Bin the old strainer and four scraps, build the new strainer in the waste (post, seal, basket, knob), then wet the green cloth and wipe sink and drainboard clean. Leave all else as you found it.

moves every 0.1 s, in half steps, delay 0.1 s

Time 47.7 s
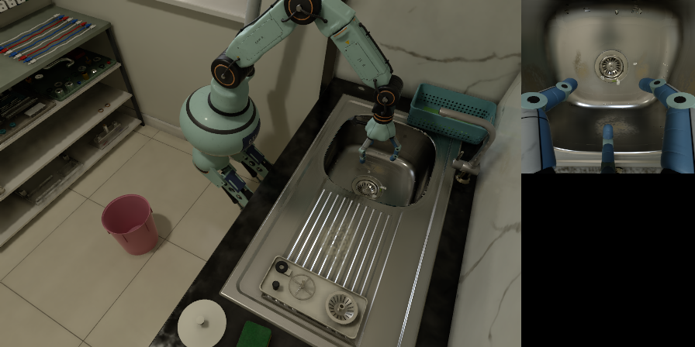C551 R600720454507600495584497554100t500442647i550529647m450529646e531603487

R527568495504500502500
R523570495502500503500
R521572496503500505500
R521570496503500505500
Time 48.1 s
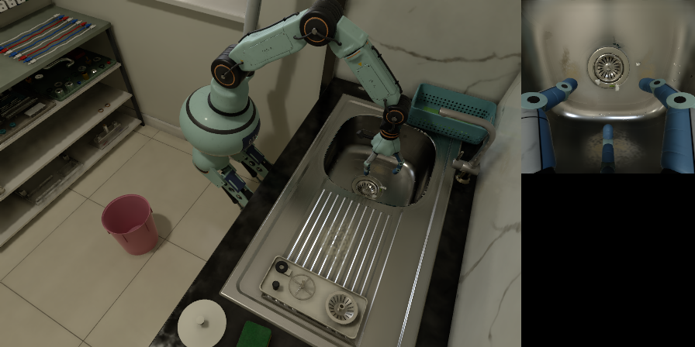C551 R606735453502600498584499554100t500442647i550529647m450529646e542616483

R518556496
R512536497500500500500
R506518499
R502506499500500500500
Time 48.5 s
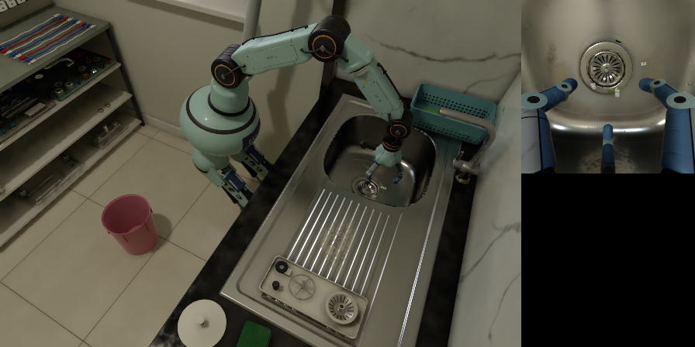C551 R609746452500600500584500554100t500442647i550529647m450529646e549627480

R500500500
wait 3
Rt500498500i501501500m499501500
Rt500492501i506504501m494504501
Rt500484501i514508501m486508501
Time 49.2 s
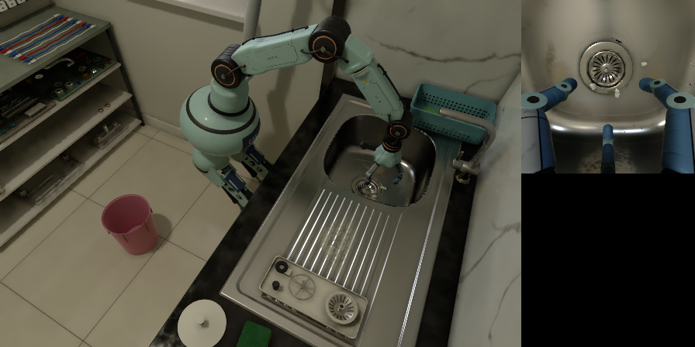C551 R610746452500600500584500554101t500441647i551529647m449529647e549627480

Rt500482500i517509500m482510500
Rt500486500i515508499m485508499
hold
Rt500494499
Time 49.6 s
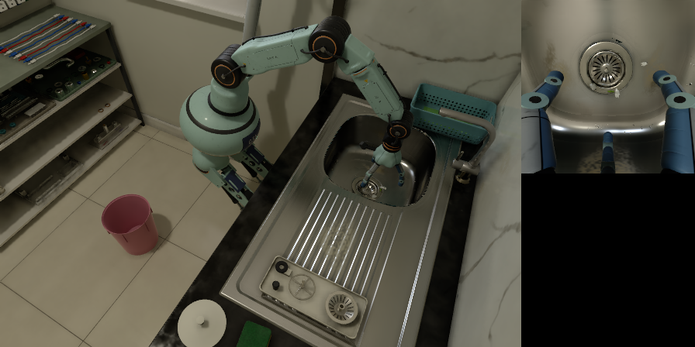C551 R610746452500600500584500554142t500421647i570540647m430540647e549627480

Rt500497499
Rt500499499
R499502503500504500500t500513500i489494500m511494500
R501506509500512500500
